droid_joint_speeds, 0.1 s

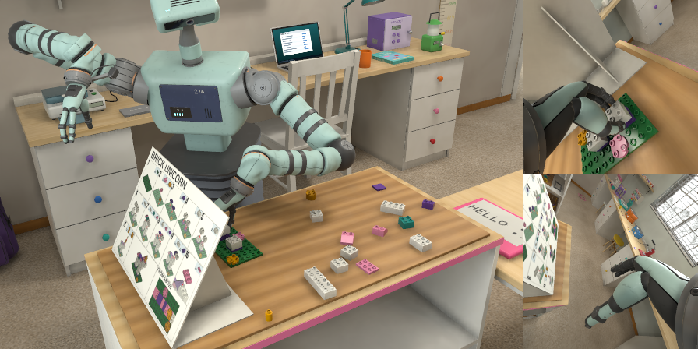R joints 135 74 -96 116 -119 86 -132, 516 -152 332, 3 0 -100, 100 0 3, 81, tips 13 -10 103, 18 89 104, 3 89 105. L joints 33 56 -25 122 84 -78 28, 459 177 48, -3 -6 -100, -69 72 -2, 28, tips 13 -20 104, 20 -60 105, 5 -60 105. Torso joints 174. Base. Camera 1596 545 797, -87 -20 -45, -20 98 -4

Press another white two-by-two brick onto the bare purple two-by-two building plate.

[0.00, 0.00, 0.00, 0.00, 0.00, 0.00, 0.00, 0.00, 0.000, 0.000, 0.000, 0.000, 0.000, 0.000, 0.000, 0.000, 0.000, -0.07, -0.06, -0.03, -0.02, -0.16, 0.04, 0.05, 0.84, 0.000, 0.000, 0.000, 0.000, 0.000, 0.000, 0.000, 0.000, 0.000, 0.000, 0.000, 0.000, 0.00]
